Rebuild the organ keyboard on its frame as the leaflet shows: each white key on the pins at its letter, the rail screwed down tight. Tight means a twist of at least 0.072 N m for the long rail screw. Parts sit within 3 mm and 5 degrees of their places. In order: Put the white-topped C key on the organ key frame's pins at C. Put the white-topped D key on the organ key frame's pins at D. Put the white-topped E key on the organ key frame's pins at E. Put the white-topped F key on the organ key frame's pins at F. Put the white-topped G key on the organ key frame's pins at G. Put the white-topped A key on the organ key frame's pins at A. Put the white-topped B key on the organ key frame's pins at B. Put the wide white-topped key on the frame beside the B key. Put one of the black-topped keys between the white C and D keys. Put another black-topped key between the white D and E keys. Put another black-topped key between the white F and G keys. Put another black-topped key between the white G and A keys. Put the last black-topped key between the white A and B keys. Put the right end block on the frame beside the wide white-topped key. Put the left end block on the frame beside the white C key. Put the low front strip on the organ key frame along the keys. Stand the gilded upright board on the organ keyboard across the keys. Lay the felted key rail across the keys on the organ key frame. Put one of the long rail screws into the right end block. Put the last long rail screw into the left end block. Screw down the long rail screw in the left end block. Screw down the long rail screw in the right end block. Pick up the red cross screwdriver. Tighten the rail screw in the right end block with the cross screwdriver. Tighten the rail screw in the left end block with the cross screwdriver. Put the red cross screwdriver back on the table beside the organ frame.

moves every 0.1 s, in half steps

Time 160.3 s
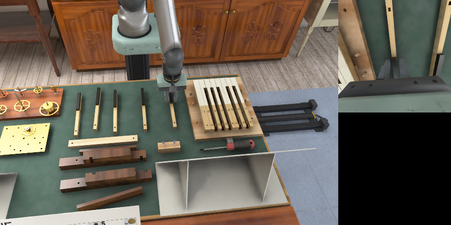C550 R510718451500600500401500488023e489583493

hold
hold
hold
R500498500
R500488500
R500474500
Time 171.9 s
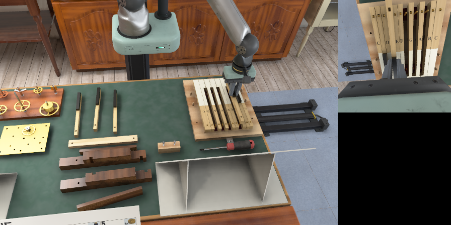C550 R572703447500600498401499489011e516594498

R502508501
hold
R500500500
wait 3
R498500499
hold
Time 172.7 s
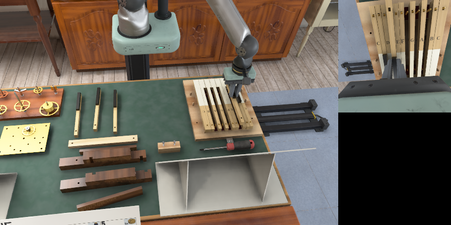C550 R572704447500600498401500489011e517595498

hold
hold
R500504500
R500508500
hold
hold
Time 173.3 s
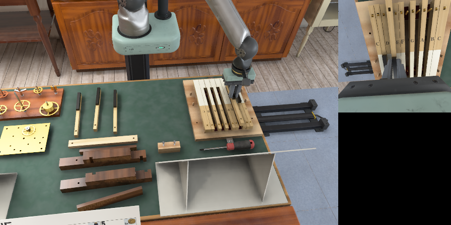C550 R572705446500600498401500489011e517595497

hold
R500502500
R500508500
R500512500
R500512500
R500510500
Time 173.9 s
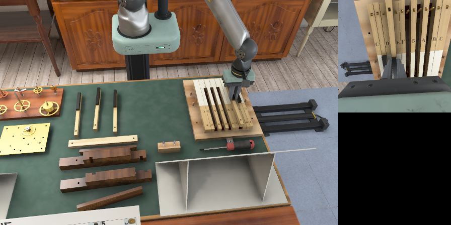C550 R572708447500600498401500488011e518596497

R500510500
R500510500503500499500
R500512500
R501512498
R500510500
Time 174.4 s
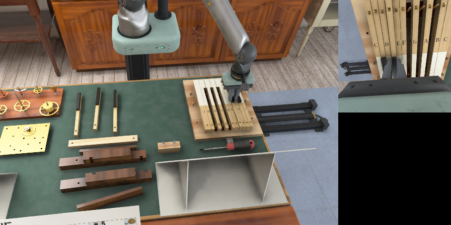C550 R572711446500600499401500489011e518598495

R498506499502500501500
hold
hold
R500502500500500500515
R500502500500500500504
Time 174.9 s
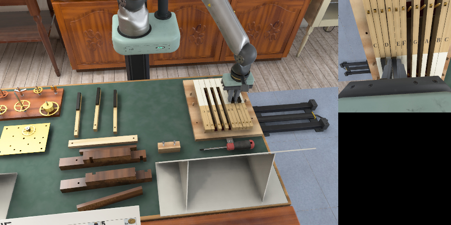C550 R572711446500600500401500489025e518598495

R500496500
R500484500
R493470500500500500508
R477460499
R452462499
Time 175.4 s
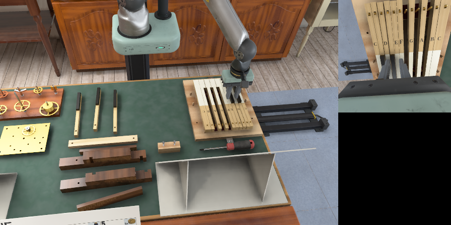C550 R570706446500600500401500489023e516595496

R423478498
R403494499
R393502500
R393502500
R393500500
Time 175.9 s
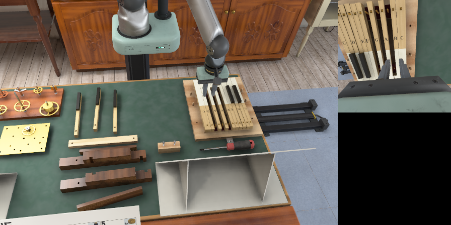C550 R544703446500600500401500489023e501584498

R392500499
R392500499
R393502500
R393502500
R393500500
